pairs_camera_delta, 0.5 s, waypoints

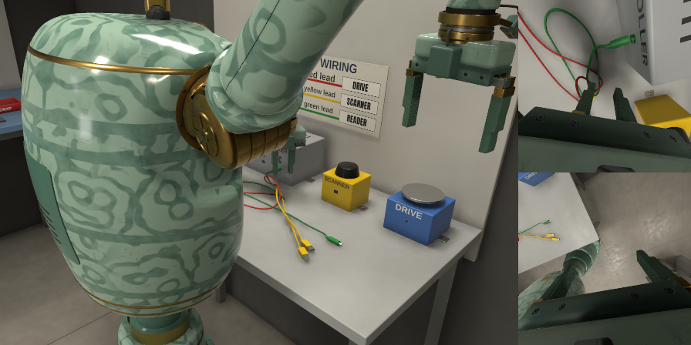R 256 -59 597, -1 91 42, 56 35 -75, 110. L 66 -9 1224, -1 91 42, 97 -9 23, 34. Base. Camera 584, 1 -91 -42

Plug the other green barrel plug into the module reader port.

R: position x=+0 y=+0 z=+0 | L: position x=+27 y=+28 z=-58 rotation rx=+0.7 ry=-50.6 rz=-23.3 | base forward=+0 left=+0 turn_left=+0.0
